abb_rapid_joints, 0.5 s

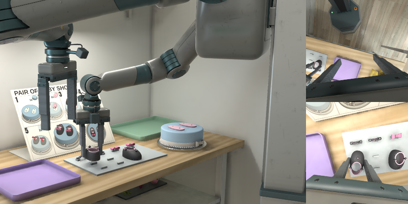R joints 42 32 -65 84 51 -81 -90, 587 -218 56, 0 0 -100, -70 -72 0, 54. L joints 73 36 -91 117 -107 87 -98, 504 138 265, 0 0 -100, 0 100 0, 128. Torso joints 945. Base. Camera -131 1167 549, 32 -93 -19, -94 -33 2
T_ROB_R: MoveAbsJ [41.9,31.6,-65.4,83.9,50.7,-81.3,-89.6], vmax, fine, tool0;
T_ROB_R: g_MoveTo 53.8;
T_ROB_L: MoveAbsJ [73.3,36.1,-90.8,117.3,-107.0,86.8,-98.2], vmax, fine, tool0;
T_ROB_L: g_MoveTo 128.0;
Set_torso [944.6];
Set_base [0.0,0.0,0.0];

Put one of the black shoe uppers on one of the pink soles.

T_ROB_R: MoveAbsJ [41.8,31.8,-65.4,84.0,50.8,-81.3,-89.7], vmax, fine, tool0;
T_ROB_R: g_MoveTo 48.3;
